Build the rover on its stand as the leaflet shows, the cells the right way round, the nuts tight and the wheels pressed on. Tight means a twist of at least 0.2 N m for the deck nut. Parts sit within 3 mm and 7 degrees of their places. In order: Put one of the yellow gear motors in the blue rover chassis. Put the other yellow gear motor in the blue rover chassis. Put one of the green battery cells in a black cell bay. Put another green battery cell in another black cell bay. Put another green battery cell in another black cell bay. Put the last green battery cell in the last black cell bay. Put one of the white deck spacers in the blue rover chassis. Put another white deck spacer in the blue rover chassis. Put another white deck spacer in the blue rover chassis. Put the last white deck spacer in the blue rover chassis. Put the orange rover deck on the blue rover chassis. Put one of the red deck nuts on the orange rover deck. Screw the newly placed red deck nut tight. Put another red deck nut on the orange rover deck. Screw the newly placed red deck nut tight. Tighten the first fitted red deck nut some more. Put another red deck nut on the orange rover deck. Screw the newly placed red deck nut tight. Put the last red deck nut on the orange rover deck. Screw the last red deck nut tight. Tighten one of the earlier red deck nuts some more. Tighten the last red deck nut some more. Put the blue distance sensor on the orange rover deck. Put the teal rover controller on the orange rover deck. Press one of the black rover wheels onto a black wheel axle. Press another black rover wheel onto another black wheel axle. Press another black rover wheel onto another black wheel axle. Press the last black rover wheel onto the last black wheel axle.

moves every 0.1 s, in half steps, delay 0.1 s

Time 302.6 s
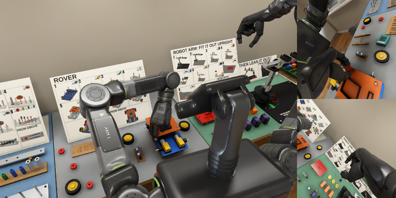C540 R595588441501600499433501574017t515524624i515569626m506544574r490540566l479540559e646599391 L507664392499600500530501596017t515470625i523439625m506437626r490457556l478458551e456608374

hold
Lt498492498i500503499m500504499
L501498496t500499500i500501500m500501500
Lt500501500i500499500m500499500
Lt500501500i500498500m500498500
Lt499502500i500497500m500498500
Lt499502500i500497500m500497500
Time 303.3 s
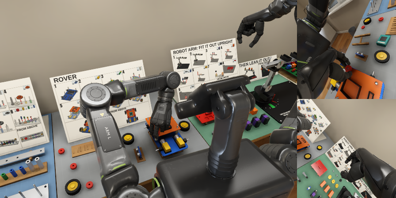C540 R595588441501600499433501574017t515524624i515569626m506544574r490540566l479540559e646599391 L507664392499600499530501596021t515473625i524438625m506435626r490457556l478458551e456608374

Lt500507500i500492500m500493500r500501502l500501502
Lt500507499i500490500m500492499r500501503l500501503
Li500492500r500502507l501502506
Lr500500505l501501503
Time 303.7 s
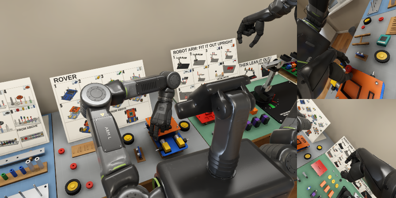C540 R595588441501600499433501574017t515524624i515569626m506544574r490540566l479540559e646599391 L507664392499600499530501595036t515479625i524429625m506428625r490458558l478459553e456608374

Lr500501503
Lr500500502l500500502
Lr500500502
Lr500500502
L499496497501498498500t500499500r500500502l500500502
L497498497501492498500
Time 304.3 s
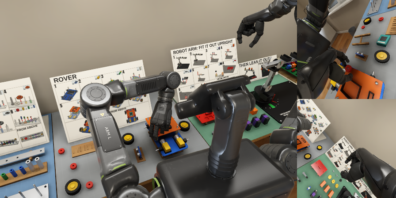C540 R595588441501600499433501574017t515524624i515569626m506544574r490540566l479540559e646599391 L507664392499600499530501596039t515481624i524426625m506426625r490459564l478460558e456608374

L498498495500484500500r500500502l501501502
L500498496500472500500
L501498498500462500500e484500492
L499498497500448500500
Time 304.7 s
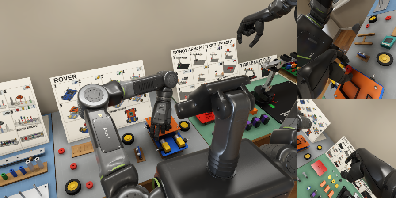C540 R595588441501600499433501574017t515524624i515569626m506544574r490540566l479540559e646599391 L507663392500600499520501598038t515480624i524426625m506426625r490459566l479461560e454609373

L499498497500436500500e467496481
L500498496501426498500
L499500497503422499500e452496469
L499498497502420501500
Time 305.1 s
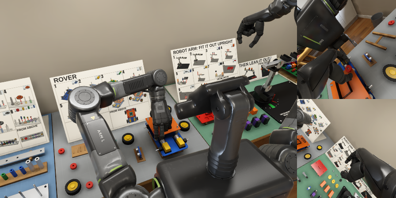C540 R595588441501600499433501574017t515524624i515569626m506544574r490540566l479540559e646599391 L507664392500600499479501598038t515480624i524426625m506426625r490459566l479461560e448608369

L499500497500420500500e451490460
L499502497501420498500
L499500497501422498500e450488453
L499500497501426498500
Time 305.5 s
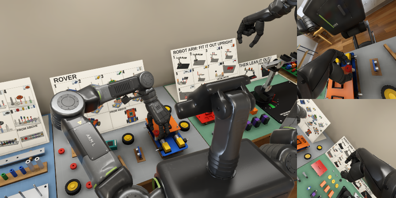C540 R595588441501600499433501574017t515524624i515569626m506544574r490540566l479540559e646599391 L508664392500600500427500568038t515480624i524426625m506426625r490459566l479461560e438607362

L501498498501436498500e465486457
L501500498501446498500
L501498498501458498500
L499496497500472500500
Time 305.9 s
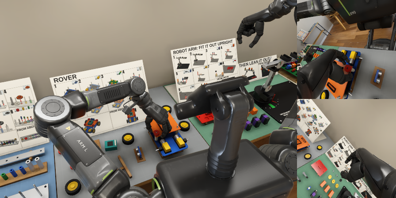C540 R595588441501600499433501574017t515524624i515569626m506544574r490540566l479540559e646599391 L508664393500600500405500532038t515480624i524426625m506426625r490459566l479461560e431604353

L499498497500482500500e494488487
L499498497
hold
hold
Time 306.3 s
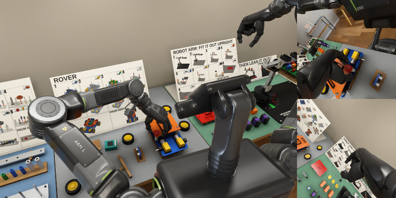C540 R595587441501600499433501574017t515524624i515569626m506544574r490540566l479540559e647599391 L508664392500600500402500521038t515480624i524426625m506426625r490459566l479461560e429602350

hold
hold
hold
Li500502500m500501500
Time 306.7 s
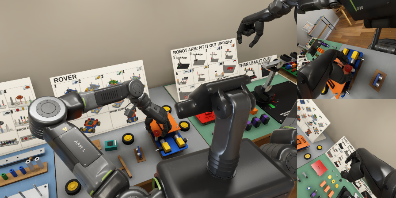C540 R595588441501600499433501574017t515524624i515569626m506544574r490540566l479540559e647599391 L508664393500600500402500522038t515480624i524426625m506426625r490459566l479461560e429602350

Lt500496500i500505500m500505500
L498498499i500505500
Li500505500m501505500
Lt500497500i500505500m501505500
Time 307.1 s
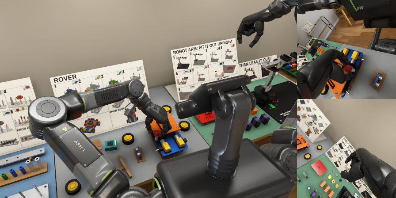C540 R595588441501600499433501574017t515524624i515569626m506544574r490540566l479540559e647599391 L508664393500600500402500522031t515476624i524431626m506431625r490459566l479461560e429602350

Lt500497500i500505500m500505500
Lt500497500i500506500m500505500
Lt500497500i500506500m500505500
Lt500496500i500506500m500505500
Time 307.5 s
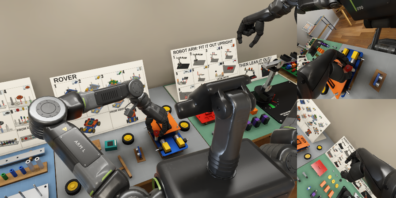C540 R595588441501600499433501574017t515524624i515569626m506544574r490540566l479540559e647599391 L508664393500600500402500522022t515474624i524437626m506436625r490459566l479461560e429602350

Lt500501500i500502499m500501500
Lt501492498i499505498m500503498r500500499l500500499
Lt502482495i498509497m499508496r500500497l500500497
Lt502474491i498513495m499512494
Lt501482494i498510496m499509496r500500497l501500497
Lt501485496i498509497m500507497r500500497l501499497
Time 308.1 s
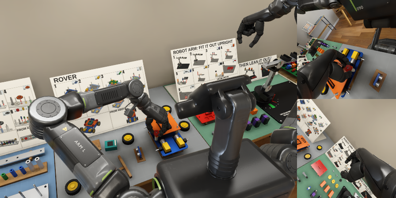C540 R595588441501600499433501574017t515524624i515569626m506544574r490540566l479540559e647599391 L508664393500600500402500522017t516471624i524439626m506438625r490459564l479461557e429602350

L498496499
Lr500500497l500500498
Lr500500497l500500498
hold
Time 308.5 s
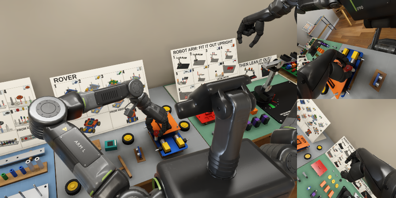C540 R595588441501600499433501574017t515524624i515569626m506544574r490540566l479540559e647599391 L508664393500600500402500522017t516471624i524439625m506438625r490459561l479460555e429603350

Lt500485495r500499497l500499498
hold
L499498497502504501500
L499498497502508501500r499499499l500499499
L499498497500514500500
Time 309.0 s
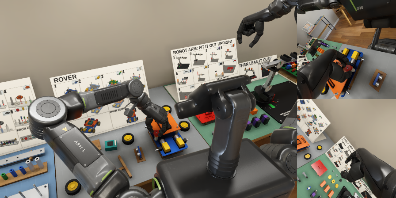C540 R595588441501600499433501574017t515524624i515569626m506544574r490540566l479540559e647599391 L508664393500600500402500522017t515471624i524439625m506438625r490459557l479459552e429603350

L499498497500520500500
L499498497500528500500r500499499
L499496497500536500500e518506524
L499496497500540500500
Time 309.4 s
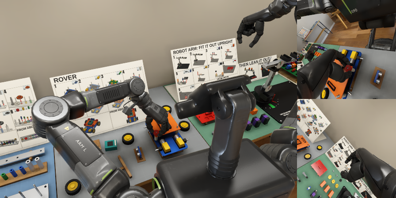C540 R595588441501600499433501574017t515524624i515569626m506544574r490540566l479540559e647599391 L508664393500600500406500534017t515471624i524439625m506438625r490458557l478459551e430604353

L497496497500542500500
L497498497500542500500
L497498497500542500500
L499498497500542500500e528504528
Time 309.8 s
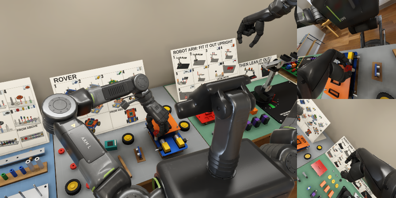C540 R595588441501600499433501574017t515524624i515569626m506544574r490540566l479540559e646599391 L508664392500600500419500559017t515471624i524439625m506438625r490457556l478459551e434606358

L499498497500540500500
L499498497499540502500
L499498497499540502500
L501498498500542500500e531502525
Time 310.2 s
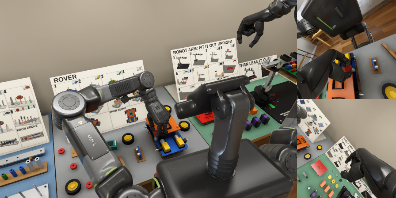C540 R595588441501600499433501574017t515524624i515569626m506544574r490540566l479540559e646599391 L507664392500600500439500579017t515471624i524440625m506438625r490457556l478459551e439608363

L500498500500542500500
L500496500500536500500t500483495m500508497
L499498497500530500500t500481494i498510496m500509496
L499498497502522501500t500479493i498512496m500510496
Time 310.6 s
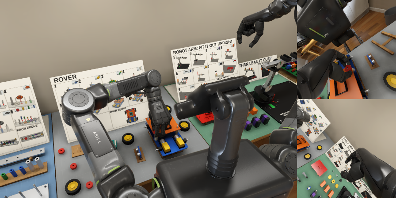C540 R595588441501600499433501574017t515524624i515569626m506544574r490540566l479540559e646599391 L507664392500600499462501593017t516471624i524439625m506438625r490457556l478459551e445608367

L501498498502514501500
L501496498500508500500t499485495i499508497m500507497
Lt499484495m499508497
Lt499481494i498510496m499509496
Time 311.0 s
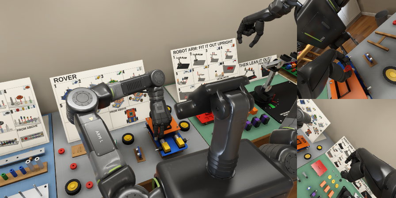C540 R595588441501600499433501574017t515524624i515569626m506544574r490540566l479540559e646599391 L507664392500600500473500596017t516471624i524440625m507438625r490457556l478459551e447609369

Lt499485495i498508497m500507497
Lt499484495m500508497
hold
hold
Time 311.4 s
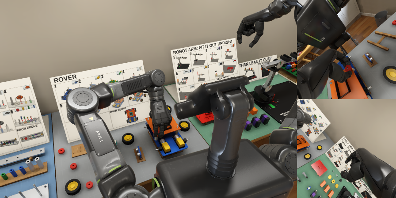C540 R595588441501600499433501574017t515524624i515569626m506544574r490540566l479540559e646599391 L507664392500600499473501596017t515471624i524440625m506438625r490457556l478459551e447609369

L499498497502506501500t499485495m500507497
L499498497502512501500e511494504
L501498498500520500500t500484495m500508497
L501498498500526500500t499485496
L499500497500530500500
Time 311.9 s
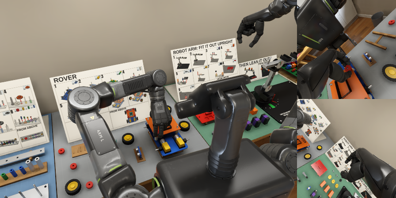C540 R595587441501600499433501574017t515524624i515569626m506544574r490540566l479540559e647598390 L507664392500600500480500598017t515471624i524440625m507438625r490457556l478459551e448608370

L498496499500532500500t499482494i498509497m499509496
L498496499500532500500t500480493i498510497m499510496e522496511
L499498497500532500500t500477492i498511496m499511495
L499498497500530500500
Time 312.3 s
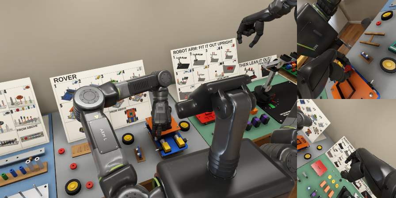C540 R595588441501600499433501574017t515524624i515569626m506544574r490540566l479540559e647599391 L507664392500600499501501600017t515471623i524440625m506438625r490457556l478459551e451609372

L499498497500530500500t500481494i498510497m500510496
L499496497500526500500t500479493i498510496m500511495
L499498497502520501500t500478492i497511496
Lt499481494i498509497m500510496
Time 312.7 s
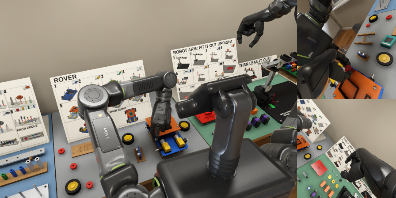C540 R595588441501600499433501574017t515524624i515569626m506544574r490540566l479540559e647599390 L507664392500600499521501598016t515471624i524440625m506438625r490457556l478459551e454609373

Lt500479493i498510497m500511496
Lt500478492i498511496m500511495
hold
hold
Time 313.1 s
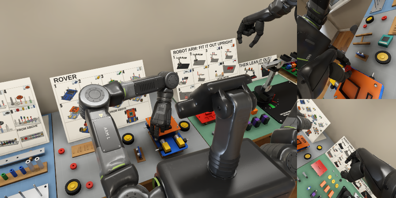C540 R595588441501600499433501574017t515524624i515569626m506544574r490540566l479540559e647599390 L507664392499600500525500597016t515471624i524441625m506438625r490457556l478459551e455609373

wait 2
Lt500489497i499505498m500506498
Lt500501500i500501500m500501500
L501496498i500499500m500499500
Lt500501500i500499500m500498500
Lt500501500i500498500m500498500
Lt500502500i500498500m500498500
L499498497t500508500i500488500m500491500r500501502l500500502
Li500486499r500502506l500501503
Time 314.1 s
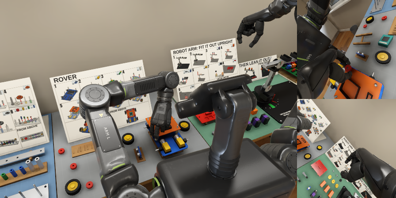C540 R595588441501600499433501574017t515524624i515569626m506544574r490540566l479540559e647599390 L507664392499600500525500597023t515474624i524437626m506435625r490457556l478459551e455609374

Lt500505501i499490500l501502506
Li499497500r500501503l501502505
Li499501500r500500502l500500503
Lr500500502l500500502
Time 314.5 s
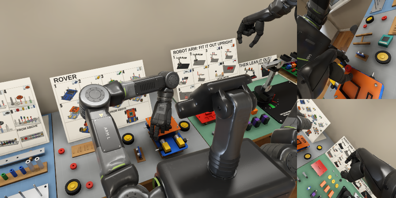C540 R595588441501600499433501574017t515524624i515569626m506544574r490540566l479540559e647599390 L507664392499600500525500597039t515480625i524425625m506427625r490460562l479461557e455609374

Li500501500l500500502
Lr500500502
L499498497500498500500r500500502
L500498496500492500500r500500502e499494497
L500498496500482500500
L499498497500470500500
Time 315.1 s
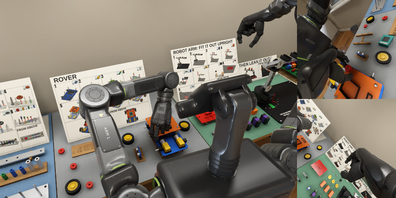C540 R595588441501600499433501574017t515524624i515569626m506544574r490540566l479540559e647599390 L507664392499600500524500597039t515480625i523426625m506427625r490460565l479461559e455609373

L499498497501458498500
L499500497501446498500e472498485
L499498497501438498500
L499498497500428500500
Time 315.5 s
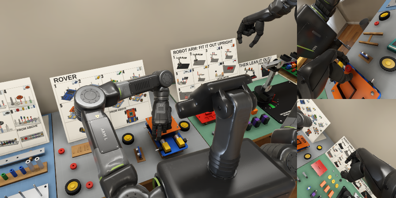C540 R595588441501600499433501574017t515524624i515569626m506544574r490540566l479540559e647599391 L507664392500600500502500600039t515480625i524426625m506427625r490460566l479461559e451609371

L499496497500424500500e454496469
L500498496500422500500
L499498497501422498500e448490456
L501496498501422498500
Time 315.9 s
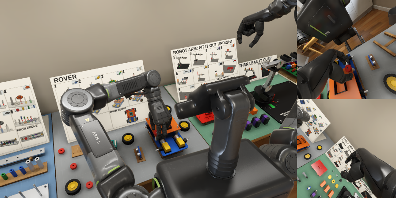C540 R595588441501600499433501574017t515524624i515569626m506544574r490540566l479540559e646599391 L508664392499600500449500586039t515480625i524426625m506427625r490460566l479461559e442608366

L499498497501424498500e453486454
L500500496501430498500
L499498497501440498500
L499498497501450498500e477484465
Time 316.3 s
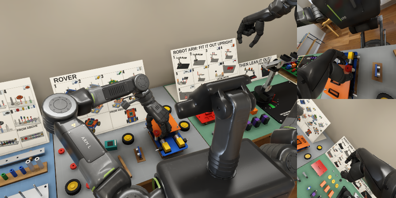C540 R595588441501600499433501574017t515524624i515569626m506544574r490540566l479540559e647599391 L508664392500600500413500550039t515480625i524426625m506427625r490460566l479461559e433605356

L500496500502462501500
L498496499502474501500
L499498497500486500500
hold
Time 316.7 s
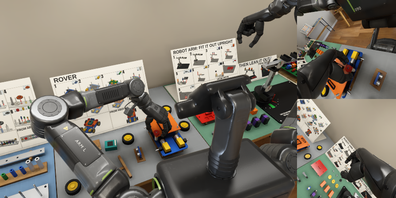C540 R595588441501600499433501574017t515524624i515569626m506544574r490540566l479540559e647599391 L508664393500600500403500524039t515480625i524426625m506427625r490460566l479461559e429602351

hold
hold
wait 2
Lt500493500i500505500m500505500
hold
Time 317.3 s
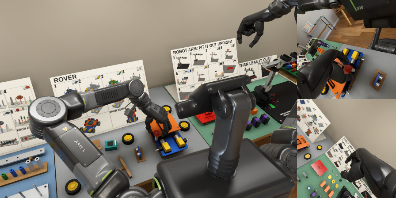C540 R595588441501600499433501574017t515524624i515569626m506544574r490540566l479540559e647599391 L508664393500600500402500522038t515480625i524427625m506427625r490460566l479461559e429602350

Li500505500m500505500
Lt500494500i500505500m500505500
Lt499495500i500505500m500505500
Lt499499499i500505500m500505500
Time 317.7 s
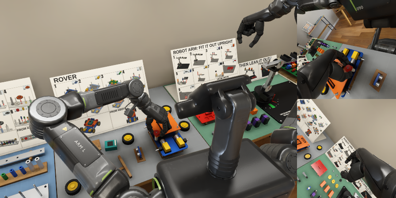C540 R595588441501600499433501574017t515524624i515569626m506544574r490540566l479540559e647599391 L508664393500600500402500522025t516473625i524433625m506433625r490460566l479461559e429602350

Li500505500m500505500
Lt500500499i500505500m500505500
Li500503500m500500499
Lt501489498i499503499m500504498r500500499
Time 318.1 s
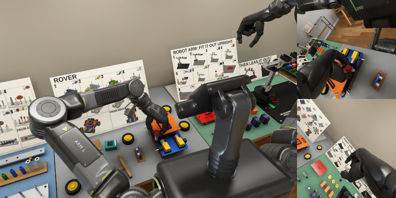C540 R595588441501600499433501574017t515524624i515569626m506544574r490540566l479540559e647599391 L508664393500600500402500522021t515474624i524438626m506438626r490460566l479461559e429602350

Lt502479494i499507497m500508496r500500497l500500497
Lt502476492i498509496m500510496
Lt501482495i499508497m500508497r500500497l501500497
Lm499509497r500500497l501499498
Li499508498l501499498
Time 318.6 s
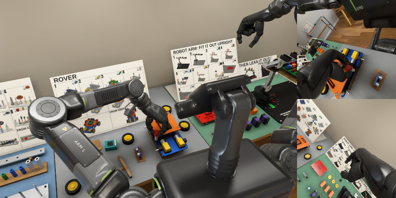C540 R595588441501600499433501574017t515524624i515569626m506544574r490540566l479540559e647599391 L508664393500600500402500522017t516471624i524439625m506438625r490460563l479461556e429603350

Lr500500497l500500498
Ll500500498
Lt500482494r500499497l500500498
hold
Lr500499498l500499498
hold
